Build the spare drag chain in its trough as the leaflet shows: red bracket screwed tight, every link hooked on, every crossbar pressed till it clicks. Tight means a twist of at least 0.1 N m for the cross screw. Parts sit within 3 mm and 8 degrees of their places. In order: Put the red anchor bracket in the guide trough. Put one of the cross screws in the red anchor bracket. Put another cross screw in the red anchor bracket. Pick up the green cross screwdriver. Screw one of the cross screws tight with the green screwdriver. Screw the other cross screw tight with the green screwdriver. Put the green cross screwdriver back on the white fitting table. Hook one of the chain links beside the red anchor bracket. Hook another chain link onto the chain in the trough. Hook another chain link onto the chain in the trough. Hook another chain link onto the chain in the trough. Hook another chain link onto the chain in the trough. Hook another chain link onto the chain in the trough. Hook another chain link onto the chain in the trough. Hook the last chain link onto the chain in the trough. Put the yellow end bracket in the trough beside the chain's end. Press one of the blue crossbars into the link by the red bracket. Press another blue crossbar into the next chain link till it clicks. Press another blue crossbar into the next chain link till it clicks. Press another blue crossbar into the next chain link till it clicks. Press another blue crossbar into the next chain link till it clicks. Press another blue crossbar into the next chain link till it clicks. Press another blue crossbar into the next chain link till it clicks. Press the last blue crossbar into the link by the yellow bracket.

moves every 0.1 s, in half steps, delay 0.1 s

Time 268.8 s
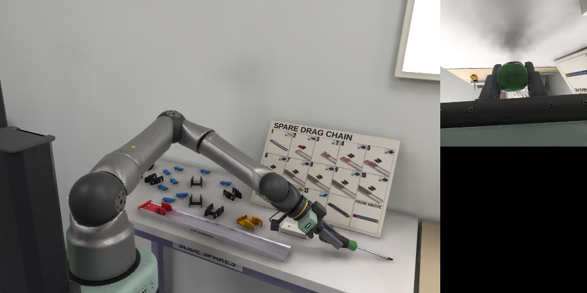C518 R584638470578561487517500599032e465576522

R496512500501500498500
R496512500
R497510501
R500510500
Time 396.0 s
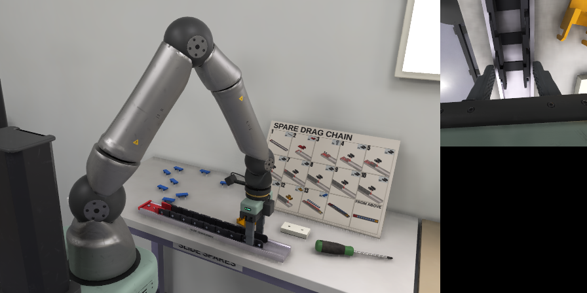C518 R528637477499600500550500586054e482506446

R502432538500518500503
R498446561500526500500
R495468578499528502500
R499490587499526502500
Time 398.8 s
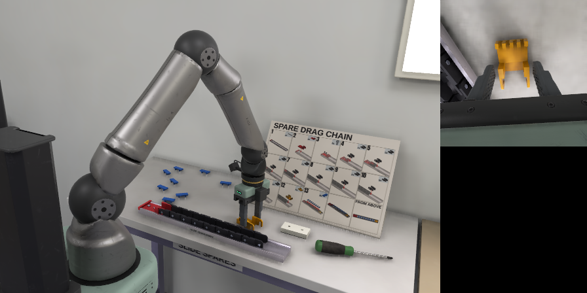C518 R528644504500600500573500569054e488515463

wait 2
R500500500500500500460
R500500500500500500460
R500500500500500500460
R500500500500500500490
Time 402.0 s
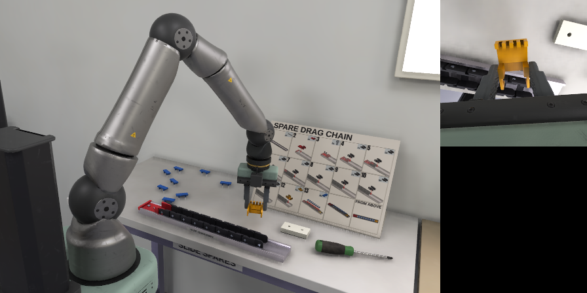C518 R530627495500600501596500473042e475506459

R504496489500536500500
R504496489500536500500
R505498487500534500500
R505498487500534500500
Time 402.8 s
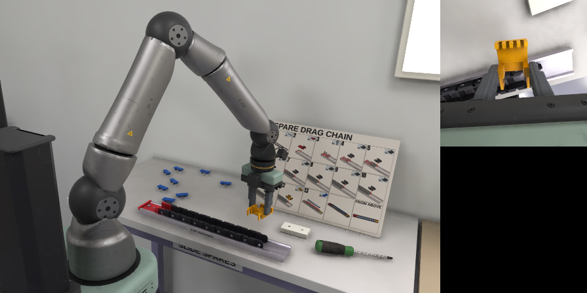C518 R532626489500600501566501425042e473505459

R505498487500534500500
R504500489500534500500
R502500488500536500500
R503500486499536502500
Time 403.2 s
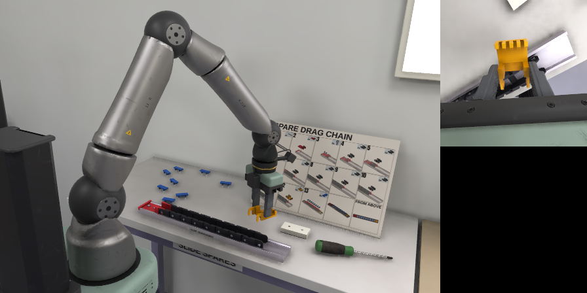C518 R533626486501600501547501412042e473505460

R504500484500534500500
R503500486500534500500
R504500484500534500500
R506500485500534500500
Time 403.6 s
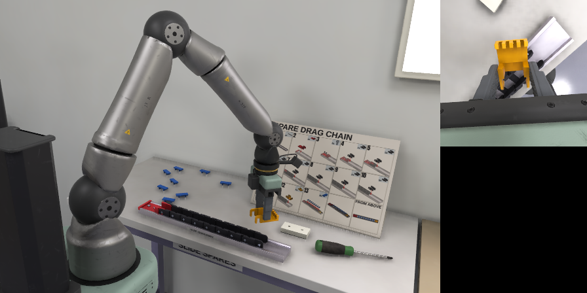C518 R534626483501600501518501402042e472505460

R504500484500534500500
R504500484500534500500
R505502482500534500500
R505504482500536500500
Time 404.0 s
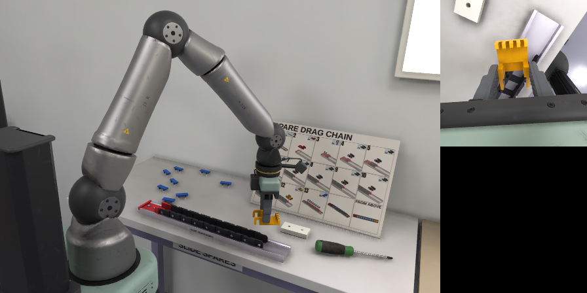C518 R535626479501600501492501400042e472505460

R505504482500536500500
R506506481498534499500
R506508481500534500500
R506510481500534500500
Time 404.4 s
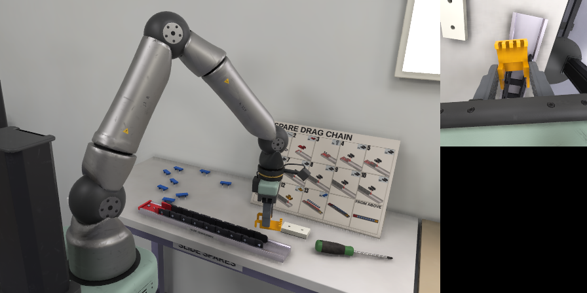C518 R536627475501600500465501406042e473506461

R505516480500528500500
R504520481500522500500
R502518488500514500500
R502514497
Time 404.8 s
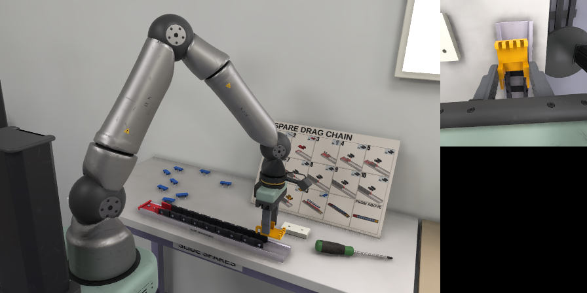C518 R537631471501600500450500414042e475507462

R502510501
R501506498
R501504498
hold
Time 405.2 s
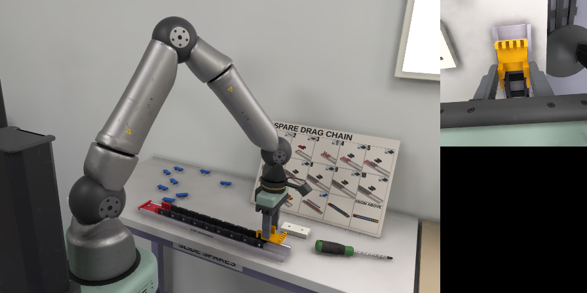C518 R537633471501600500449501414042e476508463

hold
R500500500
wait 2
R500502500
R499504502
R498504499
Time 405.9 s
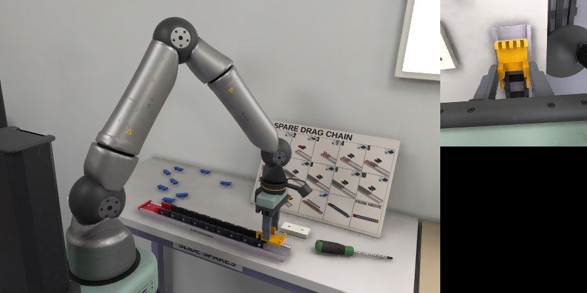C518 R537634471501600500449501414042e477509463

R498504499500498500500
hold
R500502500
hold
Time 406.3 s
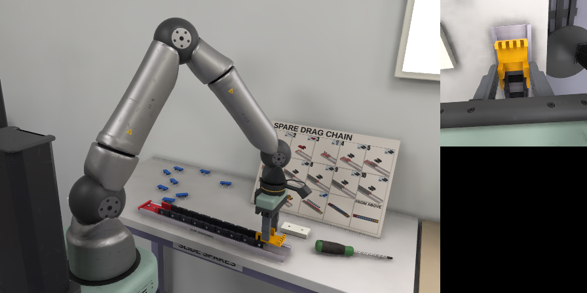C518 R537634471501600500450501413042e477509463

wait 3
R501502498
hold
R502502501
R500502500
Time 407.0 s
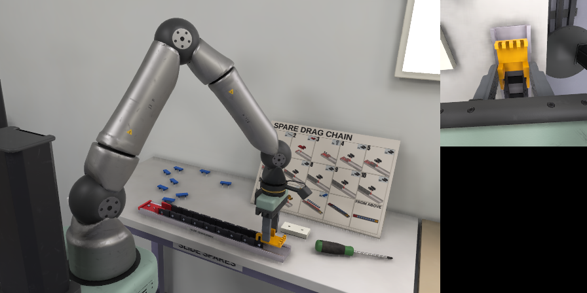C518 R537635471501600500450501413042e478509463

R500504500
R500504500
R500506500
R500508500
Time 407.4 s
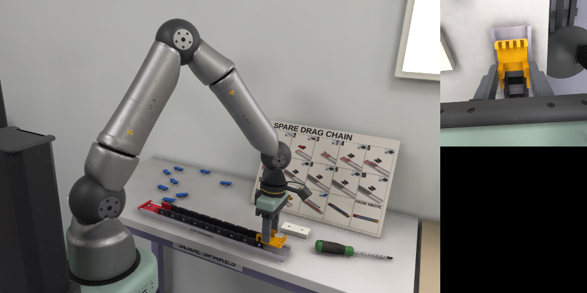C518 R537636471501600500450501413042e478509464

R498510499
R500510500
R500508500
R501508503
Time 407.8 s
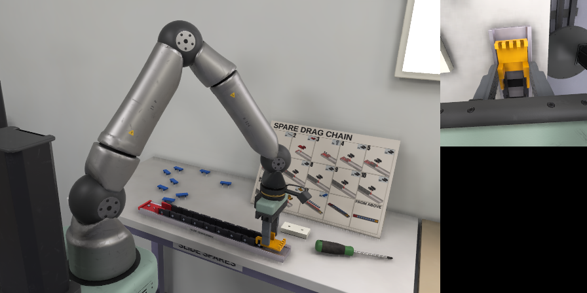C518 R537638471501600500450501414042e479510464

R499510502
R500510500
R498508499
hold
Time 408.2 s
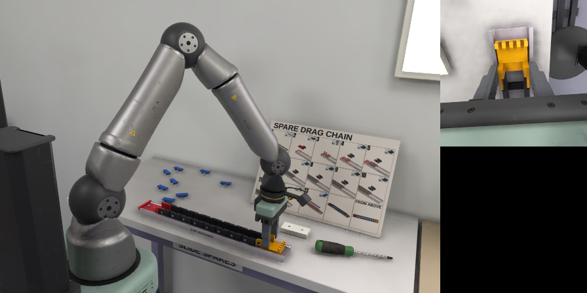C518 R537640471501600500450501413042e481511465

R500504500
R500504500
R500504500
R501504498
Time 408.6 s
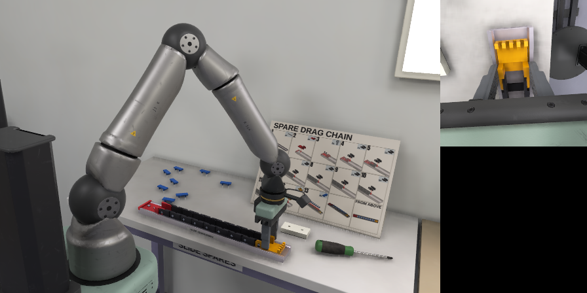C518 R537641471501600500450501413042e481512465

R501504498
R500504500
R500500500
hold
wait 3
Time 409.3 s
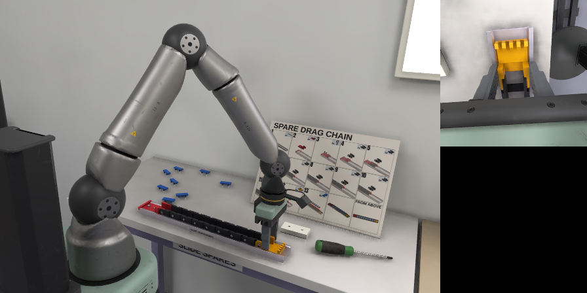C518 R537641471501600500450501413042e481512465

hold
R500500500500500500514
R500500500500500500512
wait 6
R497492501
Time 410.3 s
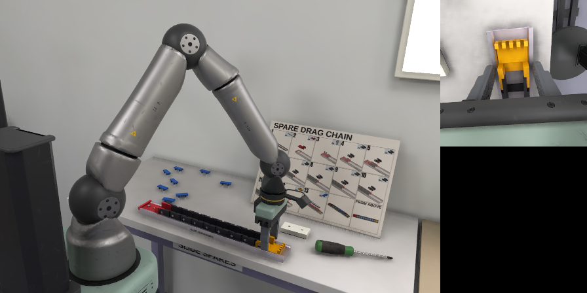C518 R537641471501600500450501413054e481512465

R494480503
R483462513
R473452528
R458454543
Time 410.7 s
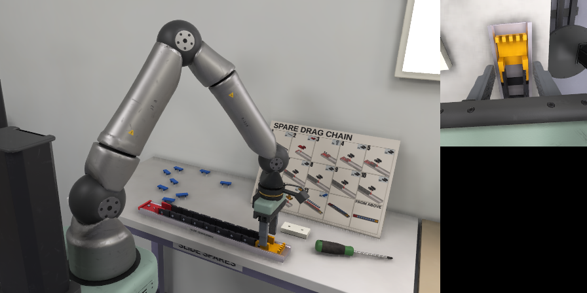C518 R533633474501600500450501413054e474507464

R445464552
R436474556500498500500
R433480558500494500503
R430486559499494502500
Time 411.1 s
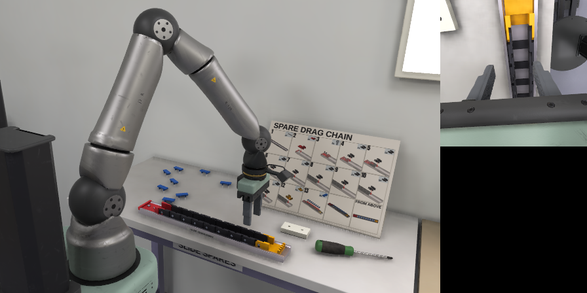C518 R522627485501600500451501413056e462503463

R429490561499494502491
R429496561500494500500
R428498563500492500496
R430500564500492500500
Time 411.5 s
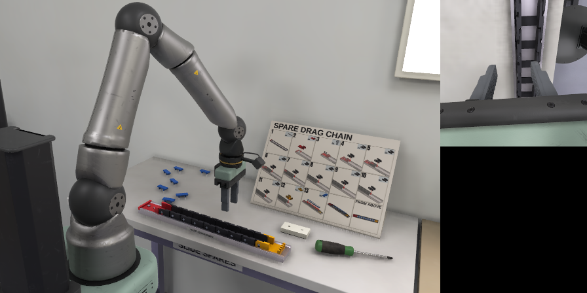C518 R504625500501600500456500410044e454501464

R432500563502492501496
R432500563502492501500
R431498562500492500496
R432500560499492502500
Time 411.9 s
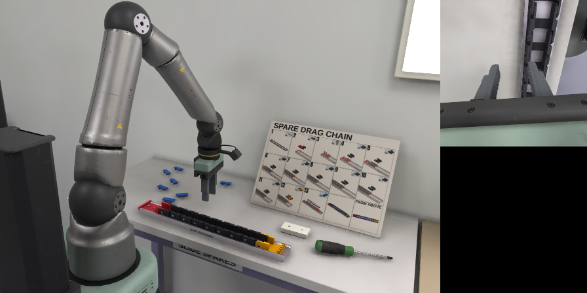C518 R491625512501600500461501408036e448501467

R433502558499492502500
R432506560500494500500
R432508560503494499500
R433516558502494501500
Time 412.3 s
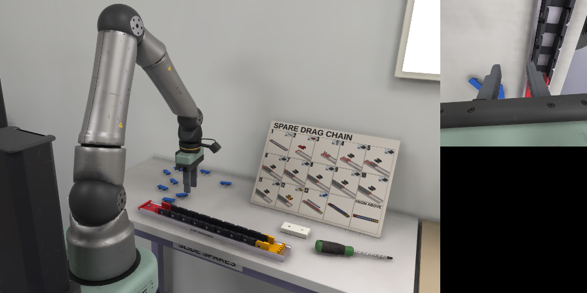C518 R475626525501600500466500406036e443503472

R434522557502496501503
R442528550500498500500
R456528542500498500495
R476522526
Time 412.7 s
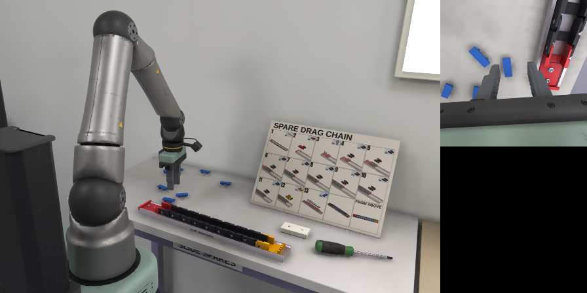C518 R462631537501600500469500405039e439508481

R490516510
R495510504
R497506505
R500502504
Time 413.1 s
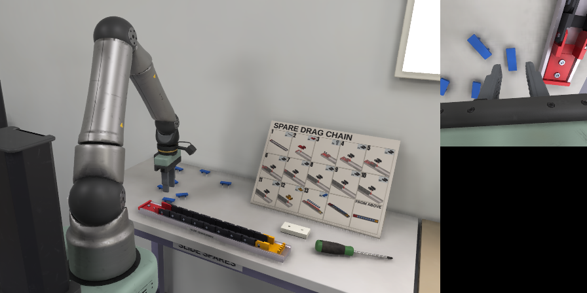C518 R459635540501600500469500405034e438509483

R501502503
hold
hold
hold
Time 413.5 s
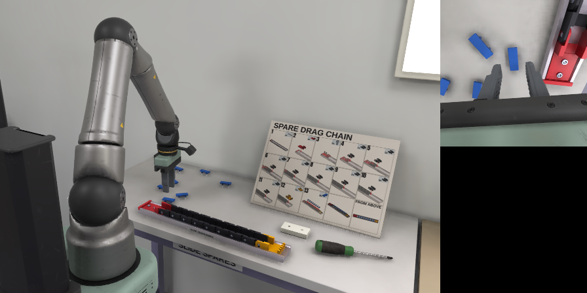C518 R460635540501600500469500405034e438509484

R499508502500500500497
R498516503500500500492
R497526501
R497532501
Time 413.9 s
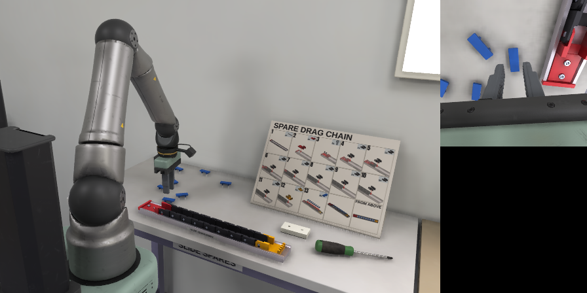C518 R459638541501600500469500405026e439511486

R499532502
R500530500
R500522500
R500514500
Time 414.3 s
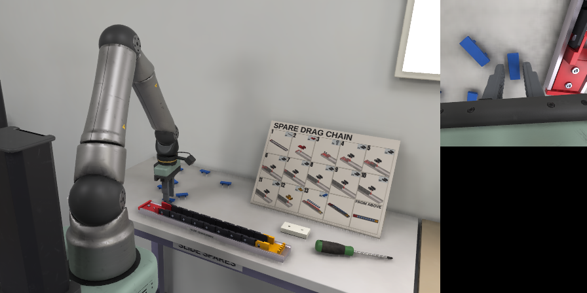C518 R459645541501600500469500405026e439514490

R501508503
hold
R500502500
hold
hold
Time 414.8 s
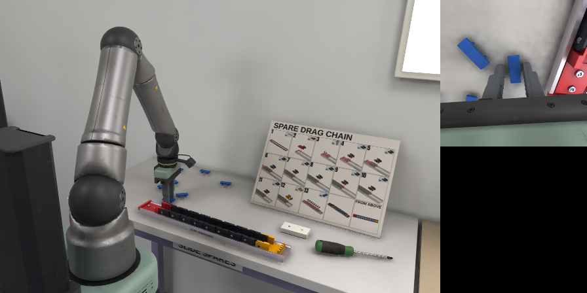C518 R459646541501600500469500405026e439515491

hold
R500500500500502500474
hold
hold
hold
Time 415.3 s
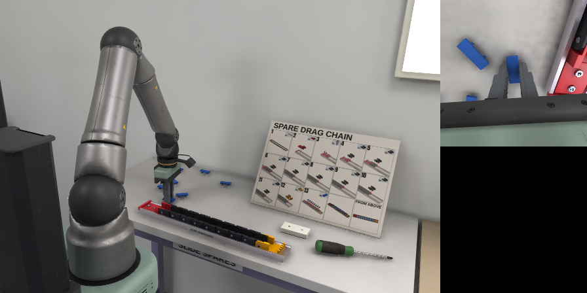C518 R459646541501600500468500405015e439515491

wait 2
R500490500
R498478499500498500500
R500470496500490500500
R502466492500482500500
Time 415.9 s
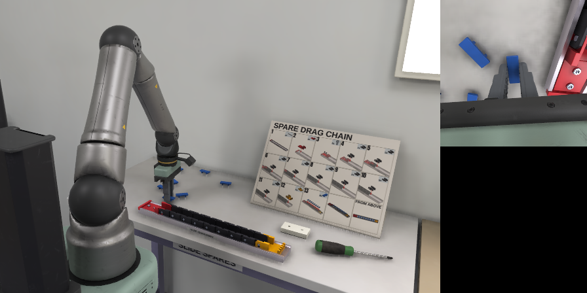C518 R459642541501600500471501404015e439512488

R504466489500474500500
R503468486500468500500
R503474483500466500500
R503480483500466500500
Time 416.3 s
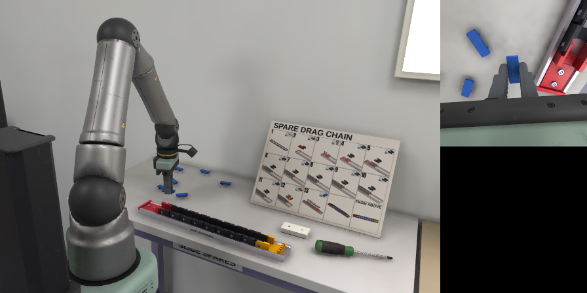C518 R460635537501600501494501400015e441508481

R503484483497466501500
R504486481497466501500
R503490479500466500500
R504492477500466500500
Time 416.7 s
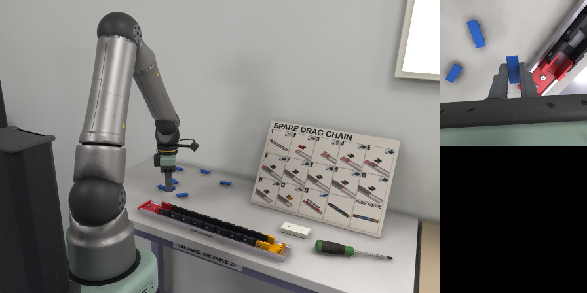C518 R460632534500600500517500401015e443505477

R506496478500466500500
R507498479500466500500
R507496476500466500500
R505498475500466500500
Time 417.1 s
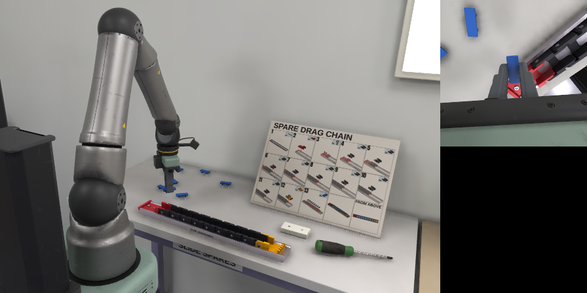C518 R462631529500600501542500409015e445503472

R504500477500466500500
R504500477500466500500
R504500477500466500500
R505502475500466500500
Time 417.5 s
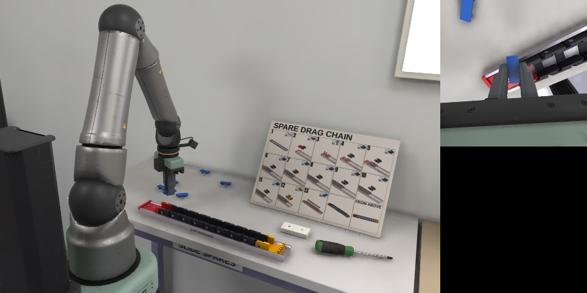C518 R463631523500600501565501424015e446502469

R505502471500466500500
R504504468498466499500
R504508468498470499500
R505512471500478500500
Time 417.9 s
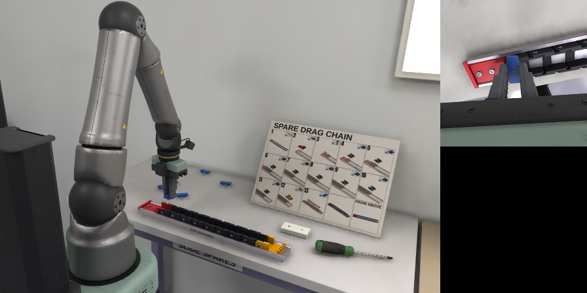C518 R464632517500600501582500443015e448501465

R506514478500488500500
R504514489
R503512495
R502508497
